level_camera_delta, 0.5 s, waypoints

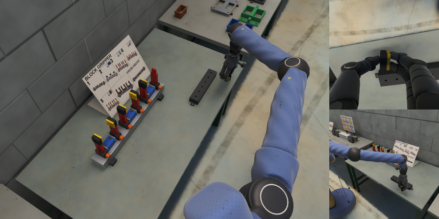R 399 1293 1167, 0 100 1, -69 1 -73, 19, tips 0 -20 175, 15 21 178, -15 22 177. Base. Camera 1379, 0 82 57, 100 0 0

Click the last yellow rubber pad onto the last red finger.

R389392479499494500485t500526488i500478491m500480492 B500500500
